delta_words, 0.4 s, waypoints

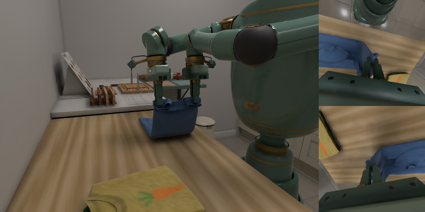R 1 186 678, 7 98 -17, -31 19 93, 6. L 133 187 718, 3 98 -19, 31 -19 -93, 8. Base. Camera 347, 0 29 96, 100 -2 0

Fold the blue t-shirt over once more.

R left 1 up 1 away 2 tipaway 0 close 1 L left 1 up 1 away 2 tipaway 0 close 2 B500500500
